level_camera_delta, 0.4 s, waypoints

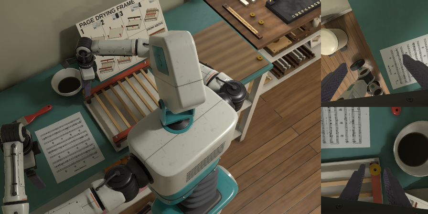R -350 1319 956, -16 99 -6, -34 0 94, 42. L -459 1224 542, 0 100 0, -32 0 95, 128. Base. Camera 1438, -1 84 55, 100 2 0

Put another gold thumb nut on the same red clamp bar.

R552470527501472497505 L500500500500489500500 B500500500
